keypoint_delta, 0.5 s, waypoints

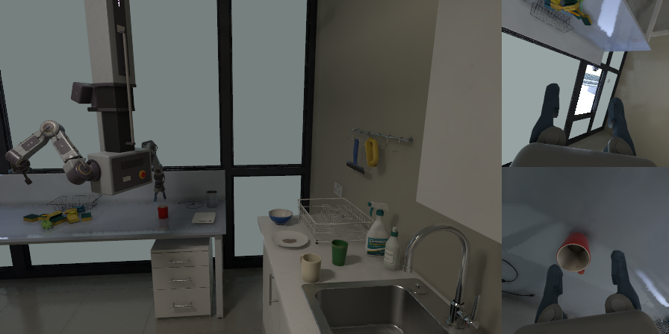R -703 708 2226, 0 100 0, -66 0 -75, 72. L -1268 350 1615, -61 34 72, -76 0 -64, 72. Base. Camera 1628, 0 20 98, 100 0 0

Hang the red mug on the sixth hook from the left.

R479574515481500477520500522 B500500500
